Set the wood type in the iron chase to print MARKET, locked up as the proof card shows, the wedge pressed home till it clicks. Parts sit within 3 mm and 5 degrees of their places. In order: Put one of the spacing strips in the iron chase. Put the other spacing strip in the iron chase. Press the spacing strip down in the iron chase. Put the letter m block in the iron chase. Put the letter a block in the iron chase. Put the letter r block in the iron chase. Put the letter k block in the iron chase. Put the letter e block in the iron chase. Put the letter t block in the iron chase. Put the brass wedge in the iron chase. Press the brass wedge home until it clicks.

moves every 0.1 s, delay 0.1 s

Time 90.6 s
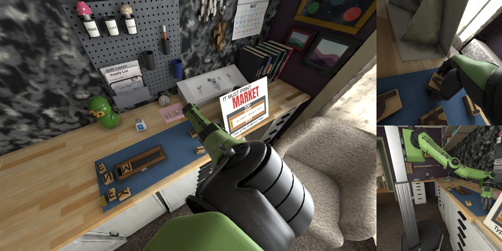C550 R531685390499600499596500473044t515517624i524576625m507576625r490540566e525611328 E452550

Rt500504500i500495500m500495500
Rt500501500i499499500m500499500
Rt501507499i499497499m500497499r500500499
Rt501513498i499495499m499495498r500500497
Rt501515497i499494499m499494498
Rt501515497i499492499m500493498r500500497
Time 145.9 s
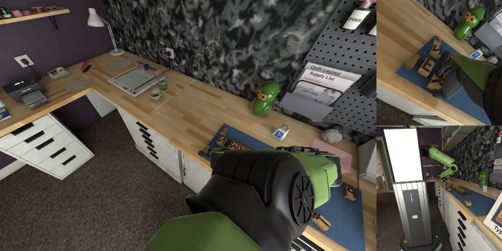C550 R542672335501600499558500581035t515522624i523572626m506572625r490540559e595596291 E452550

R500491500e500492500
R500485500t500515497i500492498r500501499e499486498
R500480500e499480499
R500475500e501477502
R500471500t501515497r500501499e501473504
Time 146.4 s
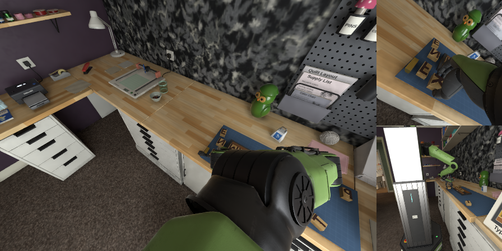C550 R542672335501600499558500581035t514521624i524571625m507572625r490542557e595595291 E452550

R501474500e501475502
R501476500e500477501
R500475500e500477501
R500476500e500477501
R500478500e500478500
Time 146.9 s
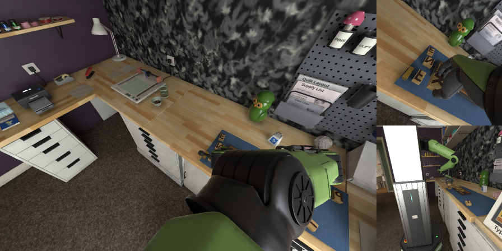C550 R542670334501600500558499581035t514521624i524571625m507572625r490543556e596594292 E452550

R500477500e500478500
R500476501e500478500
R500477501e500478501
R500476500t502515497m499493498e500477501
R500476500e500477501
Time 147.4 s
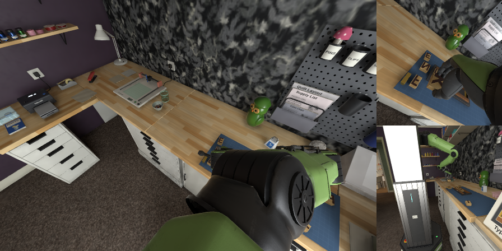C550 R542671334501600500558500581035t514521624i524571625m507572625r490543556e596595292 E452550

R500476500e500477501
R500478500e500478500
R500481500e499480498
R500487500e499485497
R500493500e499493499
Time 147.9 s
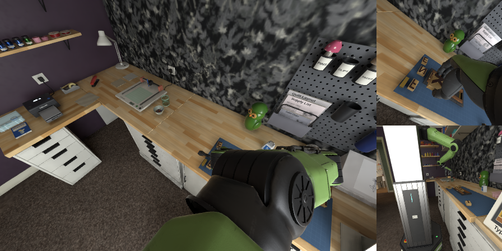C550 R542672334501600499558500581035t515521624i524571625m506572625r490543556e595596291 E452550

hold
hold
hold
R500499500
hold
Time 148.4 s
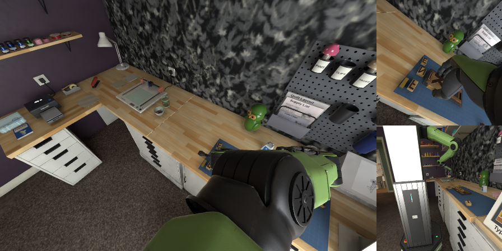C550 R542672334501600499558500581035t515521624i524571625m506572625r490543556e595596291 E452550

R501503501499498500500
R502508502498495499500
R505513502497490499500
R508517502496486500500
R511520502495484500500
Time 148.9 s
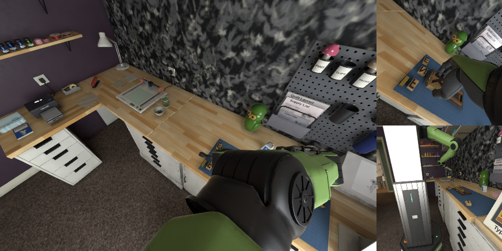C550 R544677335502600495547503588035t515521624i524571625m506572625r490543556e597594292 E452550

R512520502495483499500
R513519501495483499500
R514518500495483500500
R515517499495484500500
R515516499495484500500
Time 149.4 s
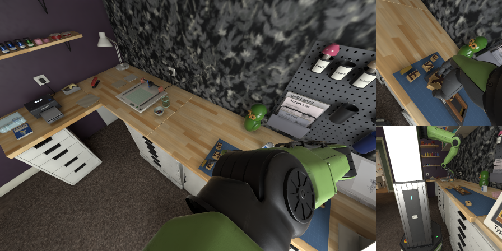C550 R550687335505599487520511597035t515521624i524571625m506572625r490543556e599588293 E452550

R516515499496484500500
R516514500496484501500
R517514500496485501500
R518514499497485501500
R519513499497485501500
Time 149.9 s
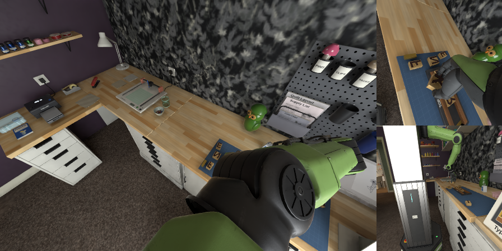C550 R559695333509598482491519598035t515521624i524571625m506572625r490543556e601584294 E452550

R520511499498485501500
R520509500498486502500
R521508500499486502500
R522507499499487502500
R523506498500487502500
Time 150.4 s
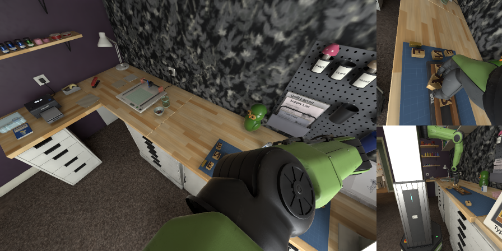C550 R570700332511598481465522591035t515521624i524571625m506572625r490543556e601583293 E452550

R523505498500488503500t503515496i498492498
R522505498501488503500
R521504497502488503500
R522503497502489503500
R522501496503489503500t500515497
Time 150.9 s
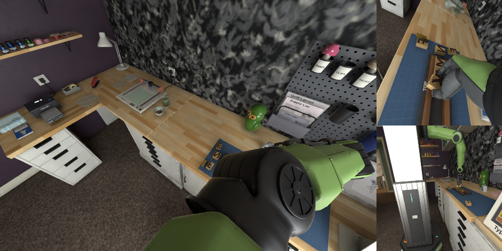C550 R582703330510598485444518581035t516522624i523572625m506571625r490543556e602584290 E452550

R522501494503489503500
R522500493504490504500
R522499492504490504500
R522498490505490504500
R520498488506491504500
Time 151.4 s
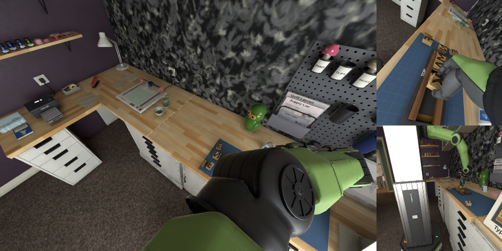C550 R594703327506600493428509569035t515521624i523572625m506571625r490543556e601589286 E452550

R517498488505492503500
R512497492504494502500
R507497496503496501500
hold
hold
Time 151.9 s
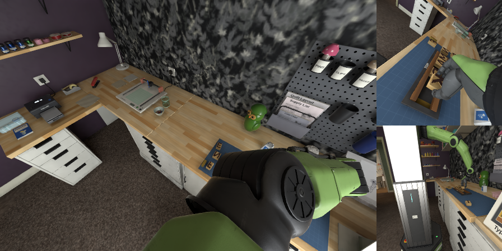C550 R601702323501600501420500560035t515521624i523572625m506571625r490543556e600592283 E452550

hold
R500502499
R500509499e500509500
R500517500t499515497e500517500
R500520501e500521501
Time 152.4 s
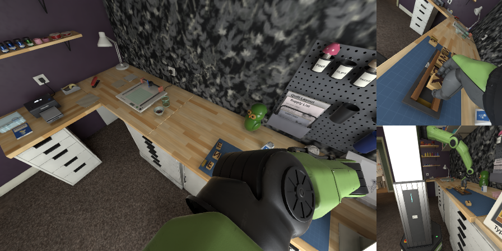C550 R601702322501600501420500560035t515521624i523572625m506572625r490543556e600592283 E452550

R500516501e500517501
R500509500e500509500
hold
hold
R499499499499501500500
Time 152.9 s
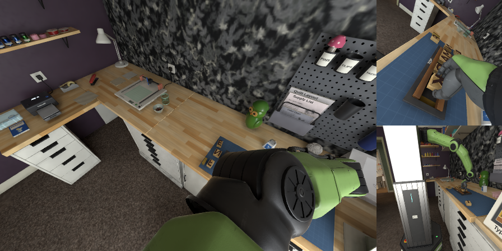C550 R601702323501600501420500560035t514521624i523571625m506572625r490543556e600592283 E452550

hold
hold
hold
R499501500
Rt502515497i500493499
R500502500
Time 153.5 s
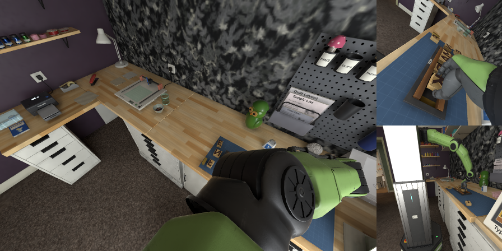C550 R600702322501600500421501561035t514521624i523571625m506572625r490543556e600592283 E452550

R500503500
R500504500
R500504500
R500504500e500505500
R500504500e500505500
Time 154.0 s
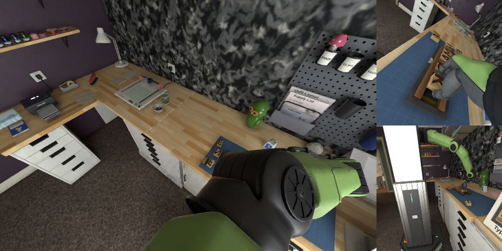C550 R600702322501600500421501561035t514521624i523571625m506572625r490543556e600592283 E452550

R500505500e500506500
R500505500e500505500
R500505499e500505499
R499504499e500505499
R499504500e500504499
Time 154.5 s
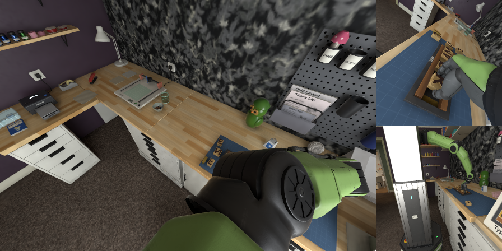C550 R600702322501600500421501561035t514521624i523571625m506572625r490543556e600592283 E452550

R499503500
R500503500
R500502499
R500502499
hold
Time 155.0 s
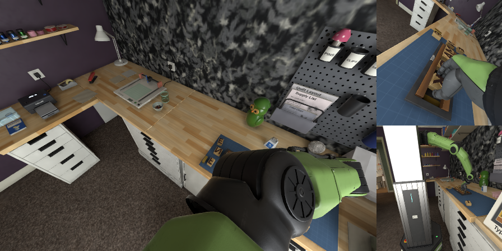C550 R600702322501600500421501561035t514521624i523571625m506572625r490543556e600592283 E452550

hold
Rt503515497
R498500501
R497500502
R495500503
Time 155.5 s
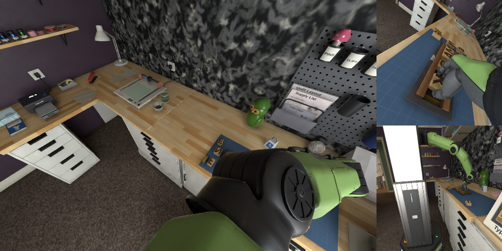C550 R600702323501600500421501561035t514521624i523571625m506572625r490543556e600592283 E452550

R495500504
R495500504
R495501503
R496501503
R496500503
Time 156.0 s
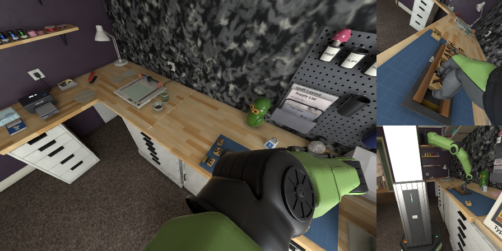C550 R598703324502600501421501561035t514521624i523571625m506571625r490543556e600591284 E452550

R495500503
R495500503
R495499503
R496499503
hold
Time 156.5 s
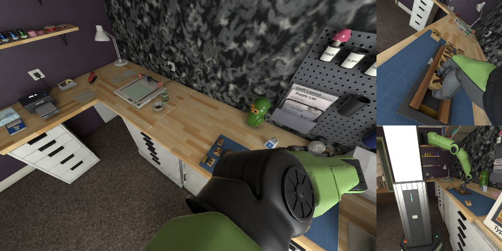C550 R596702326501600500421501561035t514521624i523571625m506571625r490543556e600591285 E452550

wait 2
Rt502510498i499495499m500496499
Rt500502500i500499500m500499500
Rt500499500i500501500m500501500
Rt500498500i500503500m500502500
Rt500497500i500504500m500503500
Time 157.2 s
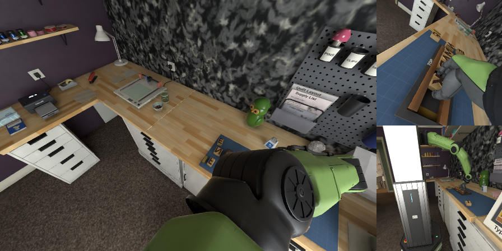C550 R595702326501600500421501561039t514519624i523573625m506573625r490543556e600591285 E452550

Rm500503500
Rt500499500i500501500
Ri500501500
Rr500500501
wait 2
R500499500
R500494500e500495500
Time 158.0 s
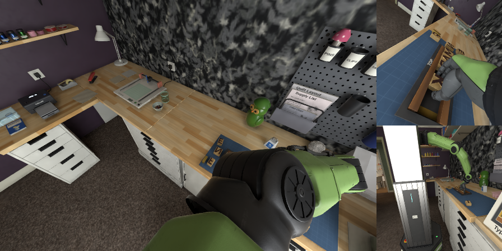C550 R595702326501600500421501561044t514517624i523576625m506576625r490543557e600591285 E452550

R500485500r500499503e500486500
R499477500t501500500r500498506e500478501
R499472499r500498506e501474502
R499471499r500499505e501473503
R500474500r500500503e501476501
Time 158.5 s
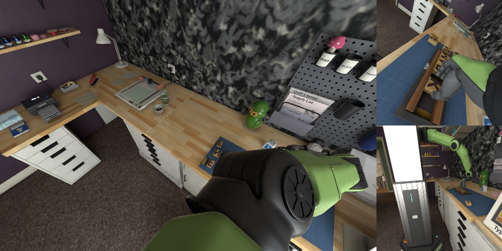C550 R595701327501600499421501561044t515517624i523576625m506576625r490541563e601588286 E452550

R500478500501501500500r500500502e499479499
R499484499e498485497
Rr500500501
hold
hold
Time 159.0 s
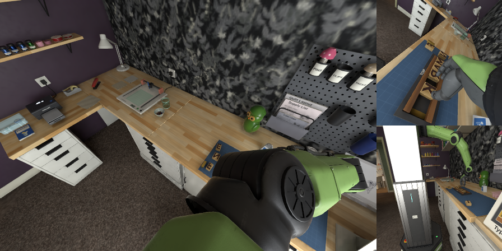C550 R595702326501600500421501561044t515517624i523576625m506576625r490540566e600591286 E452550

hold
hold
R500499500 B500500498
B500500489
B500500473
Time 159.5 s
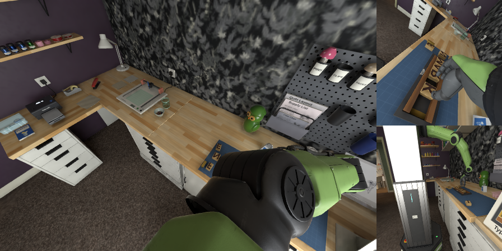C550 R595702327501600500421501561044t515517624i523576625m506576625r490541566e601591285 E452550

R501500499 B500500456
R502500498 B500500443
B500500435
B500500434
B500500439
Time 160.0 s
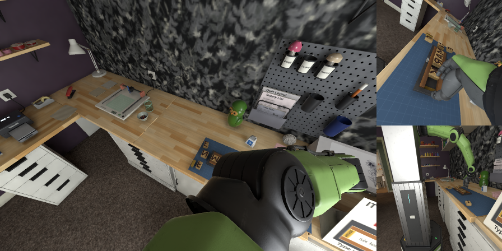C550 R595702326501600500421501561044t515517624i523576625m506576625r490541566e602591283 E452550

B500500449
B500500464
B500500482
R499500501
R498500501
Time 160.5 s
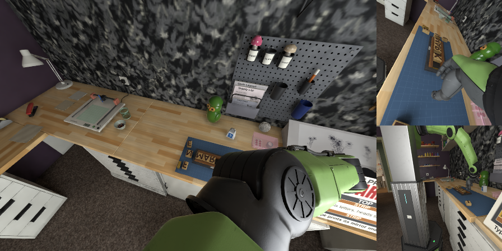C550 R595702326501600500421500561044t515517624i523576625m506576625r490541566e600591286 E452550

hold
R500499500
hold
hold
hold
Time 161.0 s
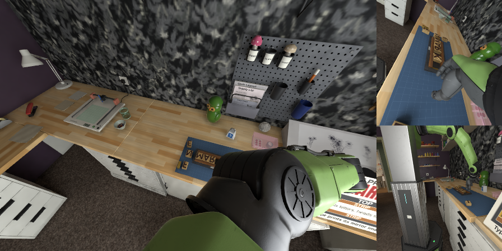C550 R595702327501600500421501561044t515517624i523576625m506576625r490541566e600591286 E452550

R491503506500502500500t500494500i500506500m500506500
R481506512501503500500t500492500i500508500m500509500
R471508518502505501500
R464509522502507501500
R460508525502508501500
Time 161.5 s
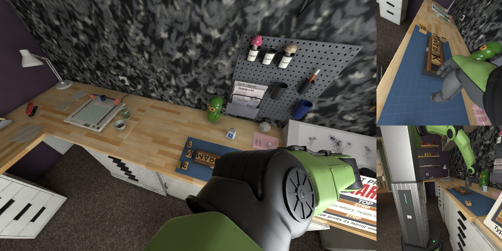C550 R586705332500600502425499566059t515510624i523584626m506584625r490541566e598593287 E452550

R458507526503508501500
R458505527503509501500
R459503527503509501500
R460501529503510500500
R461500530503511500500
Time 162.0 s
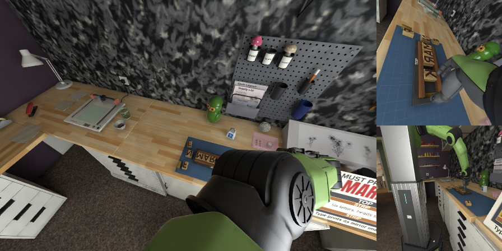C550 R564707347499600506436495577060t515509624i523584625m506585625r490541566e593600290 E452550

R461499532503512501500
R462498532503513501500
R462496533503514500500
R463494534503514500500
R462494533502515500500
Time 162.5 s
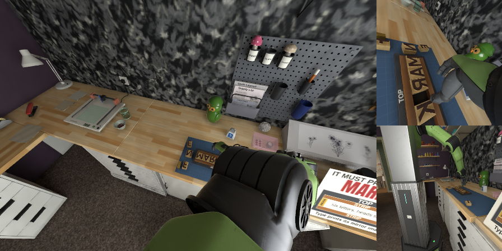C550 R544706365501599512457490590060t515509624i523584625m506585625r490541566e583610293 E452550

R461494531501516500500
R460493530500516500500
R461491530499516501500
R462489527498515501500
R462488523496515501500
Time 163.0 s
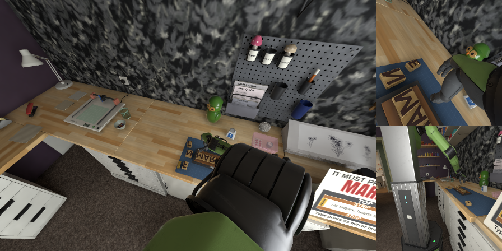C550 R523702382503599511484490598060t515509624i523584625m506585625r490541566e565621300 E452550

R459485520495514501500
R458484516494513502500
R464486512495510502500
R474489508496506501500
R487494503498503500500
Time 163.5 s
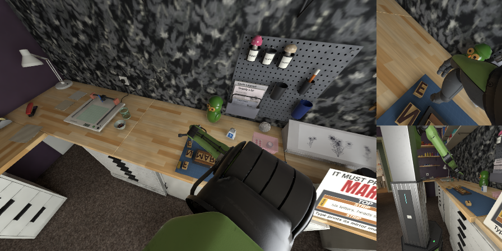C550 R503695390502600501507499600060t515509624i523584625m506585625r490541566e545625307 E452550

hold
hold
R500500500500500500500
hold
R499505500e500505500
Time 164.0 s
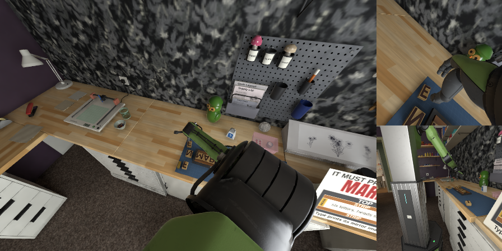C550 R501694391501600499509501600060t515509624i523584625m506585625r490541566e544625308 E452550

R500513500e501513500
R500521500e500520500
R500525500e499522500
R499526500e498522500
R499523500e500522500
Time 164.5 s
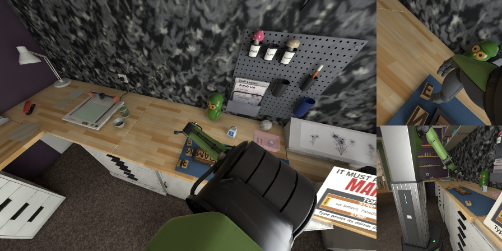C550 R501696391501600499509501600060t515509624i523584625m506585625r490541566e543626308 E452550

R499517500e503522500
R500508500
hold
hold
hold
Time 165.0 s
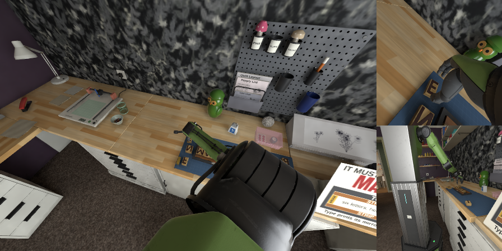C550 R501694391501600499509501600060t515509624i523584625m506585625r490541566e544625308 E452550

hold
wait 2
R500501499
hold
R500502500
R500503500e501504500
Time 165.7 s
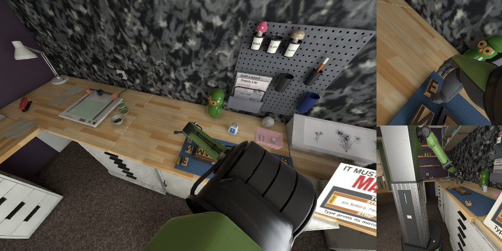C550 R501695391501600499509501600060t515509624i523584625m506585625r490541566e544625308 E452550

R500503500e502505500
R500503500e501505500
R500503500e500503500
R500504500e500504500
R500504500e500504500
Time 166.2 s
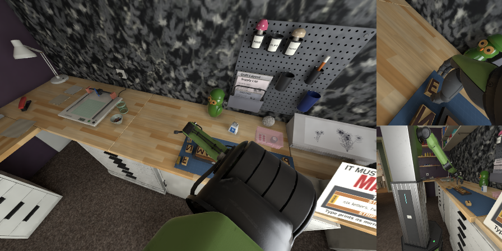C550 R501694391501600499509501600060t515509624i523584625m506585625r490541566e544625308 E452550

R500505500e500505500
R500505500e500505500
R500505500e500505500
R499505500e500505500
R499505500e500506500
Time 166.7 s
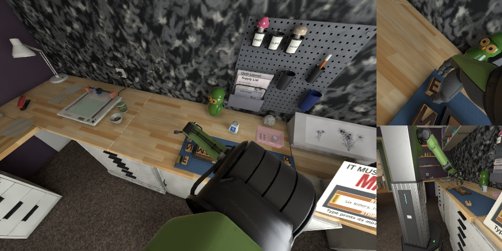C550 R501694391502600499509501600060t515509624i523584625m506585625r490541566e544625308 E452550

R500505499e501505500
R500504500e501505500
R500504500e501505500
R500505500e500505500
R500505500e500504500
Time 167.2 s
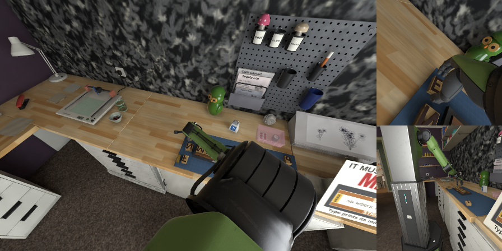C550 R501694391501600499509501600060t515509624i523584625m506585625r490541566e544625308 E452550

R500504500e500503500
R500503500e500503500
R500503499e501503500
R500503499e501503500
R500502500
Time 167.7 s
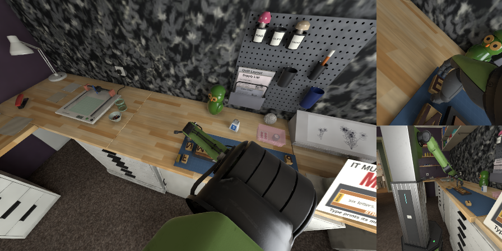C550 R501694391501600499509501600060t515509624i523584625m506585625r490541566e544625308 E452550

hold
hold
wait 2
Rt500506500i500495500m500495500
hold
Rt500506500i500495500m500495500
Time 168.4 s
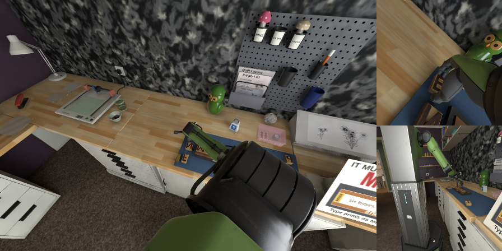C550 R501695391501600499509501600052t515513624i523581626m506581625r490541566e544625308 E452550

Rt500504500i500495500m500495500
Rt500504500i500495500m500495500
Rt500499500i501500500m500498500
Rt500505500i500499500
Rt501511499i499496499m500497499r500500497
Rt501516498i499493499m500494498
R500501500t501514498r500500497
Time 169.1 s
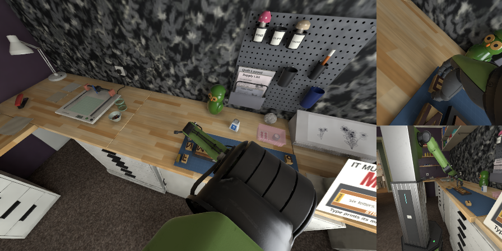C550 R501695391501600499509501600046t515517624i523577625m506577625r490541563e544625308 E452550

Rt501515497i500491499m500492498r500500497
hold
Rr500500497
Rr500500497
hold
